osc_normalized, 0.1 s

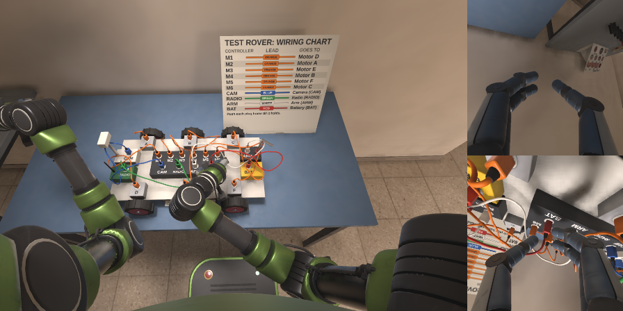R 456 63 962, 67 7 -74, -40 87 -28, 21, tips 0 -19 145, 12 18 147, -12 19 146. L 552 608 1160, 67 56 -49, -52 82 24, 21, tips 0 20 146, 12 -19 147, -12 -19 146. Base. Head -1 60. Camera 100 0 1647, 50 -1 -87, -3 -100 0

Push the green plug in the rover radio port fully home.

[-0.034, -0.095, 0.100, 0.048, -0.025, -0.020, 0.68, 0.000, 0.000, 0.000, 0.000, 0.000, 0.000, 0.000, 0.000, 0.000, 0.000, 0.000, 0.000, 0.000, 0.000, 0.000, 0.66, 0.000, 0.000, 0.000, 0.000, 0.000, 0.000, 0.000, 0.000, 0.000, 0.000, 0.000, 0.000, 0.000, 0.000]
